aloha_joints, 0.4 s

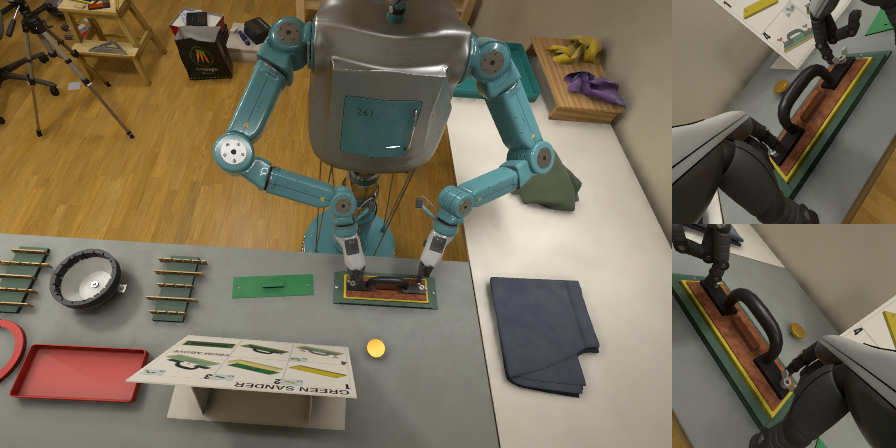R joints 67 27 -100 105 23 -65 80, 442 -45 903, 0 0 -100, 96 29 0, 55, tips 15 -1 124, 15 95 126, 6 43 74. L joints 31 43 -58 116 19 -66 47, 420 155 904, 0 0 -100, -96 29 0, 53, tips 15 1 124, 15 -90 126, 6 -43 74. Torso joints 409. Base. Camera 881 -130 1857, -52 3 -85, -4 100 6
[0.539, 0.748, -1.008, 2.029, 0.338, -1.159, 0.823, 0.55, 0.015, 0.001, 0.124, 0.015, -0.090, 0.126, 0.006, -0.043, 0.074, 1.174, 0.469, -1.753, 1.825, 0.403, -1.126, 1.397, 0.57, 0.015, -0.001, 0.124, 0.015, 0.095, 0.126, 0.006, 0.043, 0.074, 0.409, 0.000, 0.000, 0.000]

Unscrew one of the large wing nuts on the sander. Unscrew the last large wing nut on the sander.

[0.599, 0.730, -1.023, 1.954, 0.385, -1.127, 0.793, 0.57, 0.015, 0.001, 0.124, 0.016, -0.094, 0.126, 0.006, -0.043, 0.074, 1.170, 0.468, -1.752, 1.835, 0.395, -1.137, 1.403, 0.57, 0.015, -0.001, 0.124, 0.014, 0.095, 0.125, 0.006, 0.043, 0.074, 0.409, 0.000, 0.000, 0.000]
